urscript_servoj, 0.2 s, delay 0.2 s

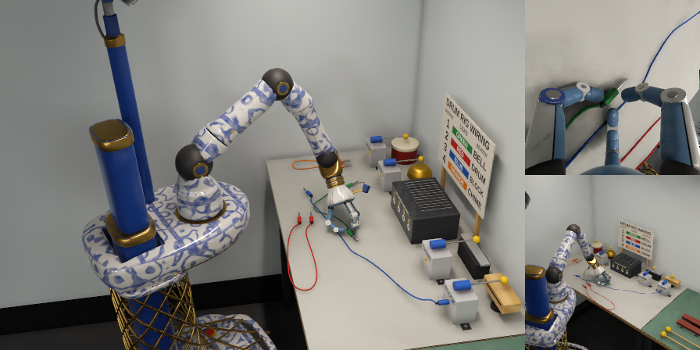R joints 4 52 -5 106 119 -41 24, 475 -222 17, -10 -63 -77, -91 -26 32, 28, tips 0 -22 133, 19 11 133, -19 11 133. Torso joints 536. Base. Camera -485 -1413 1188, 41 75 -53, 86 -51 -6
servoj([0.0701, 0.9028, -0.0953, 1.8510, 2.0847, -0.7199, 0.4158])
rq_move(204)
set_thumb([0.000, -0.022, 0.133])
set_index([0.019, 0.011, 0.133])
set_middle([-0.019, 0.011, 0.133])
set_torso([0.536])
set_base([0.000, 0.000, 0.0000])

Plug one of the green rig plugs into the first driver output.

servoj([0.0666, 0.9312, -0.1018, 1.8412, 2.0699, -0.7042, 0.4375])
set_middle([-0.020, 0.010, 0.133])
